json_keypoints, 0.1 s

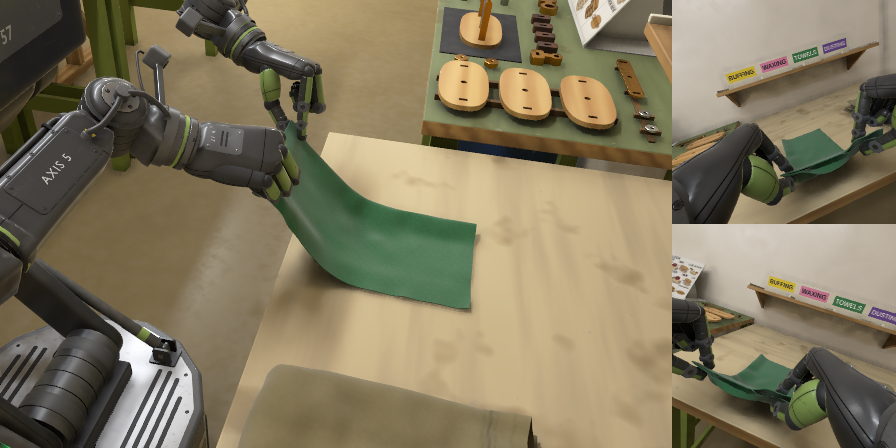R 441 -60 921, 35 41 -84, 92 0 38, 1, tips 15 28 125, 19 43 123, 6 44 66, -10 42 59, -21 40 54. L 439 69 922, 35 -41 -84, -92 0 -39, 0, tips 15 -29 124, 18 -44 123, 6 -44 66, -10 -42 58, -22 -40 53. Base. Camera 590 -699 1383, -10 78 -62, 98 17 6
{"right": {"points": [399.6, -109.7, 1022.2, 431.7, -60.2, 917.2, 451.0, -60.3, 925.1], "thumb": [15.0, 27.6, 124.5], "index": [18.8, 42.8, 122.8], "middle": [6.3, 44.0, 66.4], "ring": [-9.9, 41.7, 59.2], "little": [-21.5, 40.5, 53.7]}, "left": {"points": [396.7, 117.7, 1022.6, 429.9, 68.9, 917.7, 448.4, 68.9, 925.5], "thumb": [15.3, -29.0, 124.5], "index": [17.9, -43.7, 123.0], "middle": [6.5, -44.4, 65.6], "ring": [-9.8, -41.9, 58.5], "little": [-21.5, -40.4, 53.3]}, "base": [0.0, 0.0, 0.000]}

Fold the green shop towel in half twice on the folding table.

{"right": {"points": [412.5, -109.4, 1048.8, 433.1, -60.1, 940.9, 452.3, -60.1, 946.4], "thumb": [16.0, 39.2, 121.4], "index": [19.3, 36.9, 119.8], "middle": [6.3, 45.0, 64.3], "ring": [-9.9, 42.7, 57.2], "little": [-21.5, 41.5, 52.2]}, "left": {"points": [409.1, 119.4, 1048.0, 430.4, 70.3, 940.2, 449.6, 70.3, 945.8], "thumb": [15.8, -41.5, 121.0], "index": [19.5, -36.2, 119.5], "middle": [6.5, -44.9, 64.4], "ring": [-9.8, -42.8, 56.5], "little": [-21.5, -41.5, 51.4]}, "base": [0.0, -0.2, 0.000]}
